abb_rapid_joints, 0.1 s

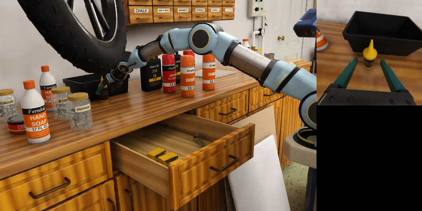R joints 79 57 5 53 140 -22 43, 316 -1014 226, -1 -80 -61, -100 1 1, 69. Torso joints 587. Camera 978 92 516, -64 -71 -29, -73 68 -5
MoveAbsJ [79.4,57.1,5.3,53.3,139.5,-21.9,43.2], vmax, fine, tool0;
g_MoveTo 69.3;
Set_torso [587.2];

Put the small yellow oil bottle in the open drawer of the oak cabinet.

MoveAbsJ [79.7,60.1,6.3,49.0,139.4,-22.9,42.0], vmax, fine, tool0;
g_MoveTo 66.2;
